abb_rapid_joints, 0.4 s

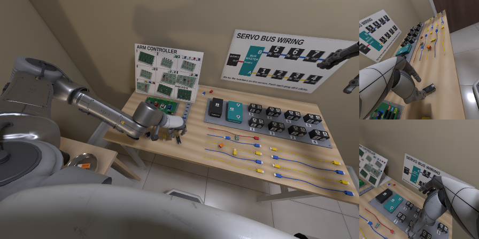R joints 55 94 -43 97 -71 59 -166, 584 -367 389, -5 29 -95, 99 17 0, 104, tips 9 -10 133, 25 112 135, 6 113 135, -11 113 131. L joints 61 63 -105 135 10 -38 64, 432 107 58, 1 -2 -100, -54 84 -3, 15, tips 15 -29 134, 16 -73 136, 7 -47 80, -11 -43 71. Torso joints 755. Base. Head 14 54. Camera 125 17 643, 56 14 -82, 25 -97 0
T_ROB_R: MoveAbsJ [55.5,93.8,-43.4,97.0,-70.8,58.6,-166.3], vmax, fine, tool0;
T_ROB_R: g_MoveTo 103.7;
T_ROB_R: Set_thumb [8.8,-9.9,133.1];
T_ROB_R: Set_index [24.9,112.3,134.9];
T_ROB_R: Set_middle [6.5,112.7,135.3];
T_ROB_R: Set_ring [-11.4,113.1,131.3];
T_ROB_L: MoveAbsJ [61.3,63.3,-105.1,135.1,9.6,-38.3,63.7], vmax, fine, tool0;
T_ROB_L: g_MoveTo 15.1;
T_ROB_L: Set_thumb [15.0,-28.8,134.3];
T_ROB_L: Set_index [16.4,-73.3,135.8];
T_ROB_L: Set_middle [6.6,-46.9,80.1];
T_ROB_L: Set_ring [-11.2,-43.4,70.9];
Set_torso [754.5];
Set_base [0.0,0.0,0.0];
Set_head [14.3,54.4];

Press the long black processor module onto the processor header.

T_ROB_R: Set_middle [6.5,112.7,135.4];
T_ROB_L: MoveAbsJ [60.8,62.9,-105.0,134.6,9.5,-38.2,63.8], vmax, fine, tool0;
T_ROB_L: Set_thumb [15.3,-28.7,134.4];
T_ROB_L: Set_index [15.9,-73.2,135.7];
T_ROB_L: Set_middle [6.5,-47.1,80.3];
T_ROB_L: Set_ring [-11.2,-43.2,70.3];
Set_base [0.0,0.1,0.0];
Set_head [14.4,54.4];
